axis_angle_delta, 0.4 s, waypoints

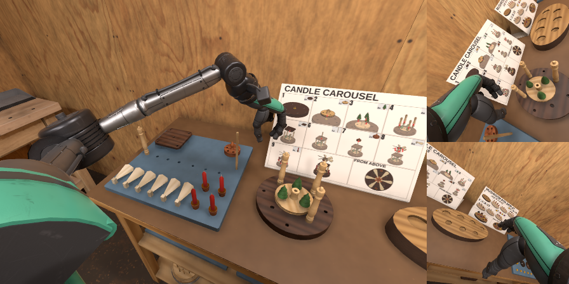R 382 -416 332, 25 0 -97, 97 0 25, 96, tips 15 -12 123, 21 106 124, 4 106 125, -13 107 122, -28 104 102. L 549 211 200, 3 0 -100, -85 53 -2, 29, tips 15 -25 125, 24 -68 125, 6 -69 125, -10 -40 66, -21 -39 59. Base. Head 36 32. Camera 109 53 508, 64 50 -58, 59 -80 -5

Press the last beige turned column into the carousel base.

right position: 0.0 0.1 0.0; rotation: -0.92 -0.28 -0.29 0.1
left position: -3.9 14.1 0.6; rotation: 0.19 0.44 0.88 1.3; gripper: 2.8; thumb: 0.0 0.0 0.0; middle: 0.0 0.0 0.0; ring: 0.0 0.0 0.0; little: 0.0 0.0 0.0
base: 0.0 0.0 0.0
